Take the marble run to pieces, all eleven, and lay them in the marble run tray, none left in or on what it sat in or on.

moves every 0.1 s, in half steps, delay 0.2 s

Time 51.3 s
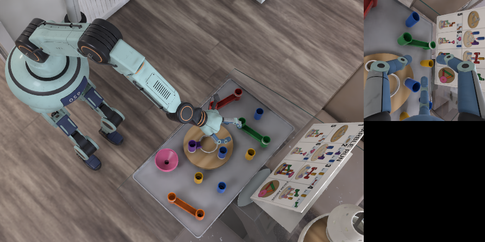C567 R542847384575566501534463414058t500463647i531518646m468519647e439747414

R484516468
R496506489500502500500
hold
hold
R513524500
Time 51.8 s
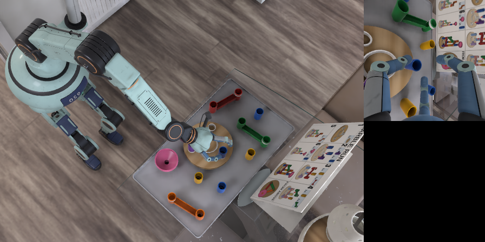C567 R537852374575566497530462412058t500463647i531518646m468519647e439749410

R525548498t500506500i495497500m505497500
R521546499t500512500i490494500m511494500
R507528499t500512500i490494500
R500512500
R500504500t500504499i495497498m505497498
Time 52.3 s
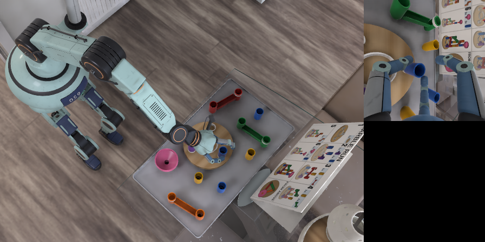C567 R541860374575566497530462412044t500471647i526515647m474515647e443757408

Rt500504499i495497498m505496498
Rt500505498i495497498m506495497
R500492500
R500484500m505495498
R500472500
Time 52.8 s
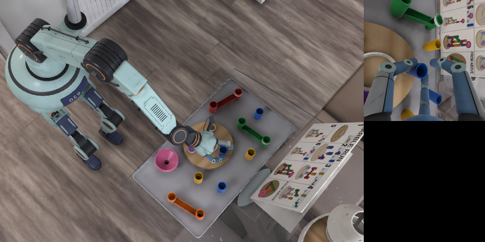C567 R541861374575566497529462412031t500476646i518510645m479514646e443757408

R500466500
R500474500
hold
hold
hold
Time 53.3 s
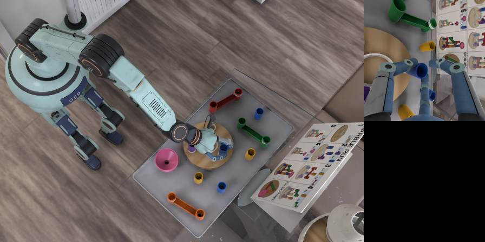C567 R540854374575566497529462412029t500476646i516509644m479514646e441753410

R522500482500502500500
R546504464500504500500
R563518450500508500500m503494498
R569530446500510500500
R552542460
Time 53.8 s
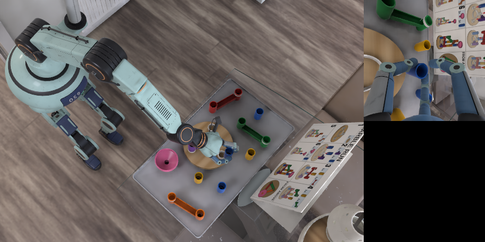C567 R549856367575566495527462411029t500476646i516509644m479514646e445761408

R531546477498504499500
R514536489
R506524496t500503499m503496499
R501514498t500501500m501499500
Rt500499500i501501500m499501500
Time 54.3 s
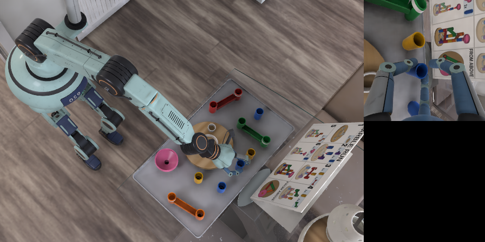C567 R557866361575566492524462411030t500476646i516509644m479513646e449776405

Rt500496500i503502500m497501500
R500502500t500494500i505503500m495502500
Rt500487500i513507501m488505500
Rt500490500i512507502m491504500
Rt500494500i510506502
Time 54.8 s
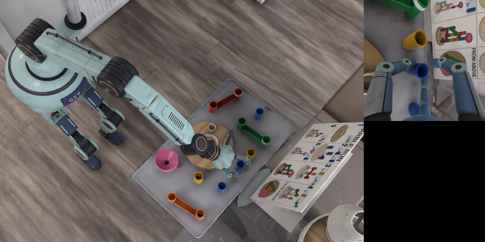C567 R557867361575566492524462411041t500469646i521512645m474516647e449777405

Rm498501500
R500496500
R497478501500504500500i502501500
R494458504501508503500
R478448514503516508500
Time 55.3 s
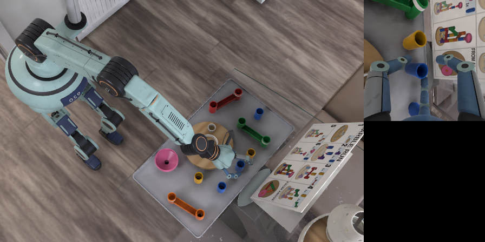C567 R557865361575566491523462410057t500463646i531518646m468519647e449775405

R459446521503526512500
R443452526501532512500
R432462532501534512500
R423472537500534509500
R416478542499534506500
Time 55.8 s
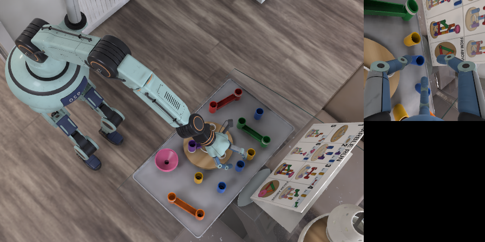C567 R545852366565572476505465407058t500463646i532519646m468519647e444754414

R412490541498530504500
R413498539496528498500
R413506539498526495500
R410514542499526493500
R419518537501526494500
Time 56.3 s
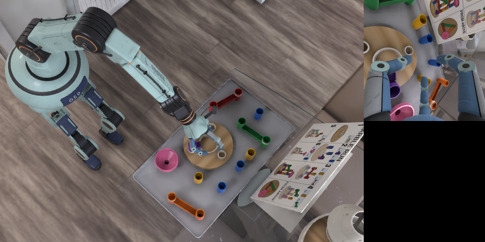C567 R523848376556571458479464409058t500463646i532518646m468519647e436737423

R437522530501524498500
R460520519499516502500
R481510509499508502500
R495504502
hold
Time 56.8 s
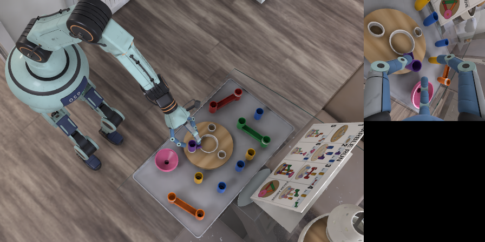C567 R509852382551570449463464414058t500463646i532519646m468519647e434734427

hold
R507516494
R516540485502500501500t500501500i499500500m501499500
R516546485t500511500i490494500m510494500
R510534493
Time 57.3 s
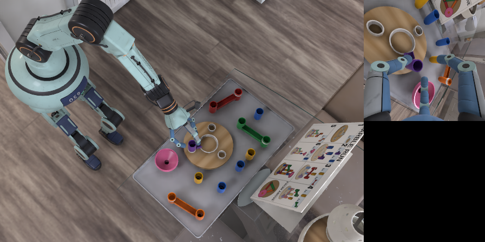C567 R510856380550570449463465414058t500463646i532519646m468519647e437737426

R503518499t500512500i490494500m510494500
R500506500t500502499i498499499m502499499
Rt500504499i494497498m506497498
Rm505496498
R500496500t500504499
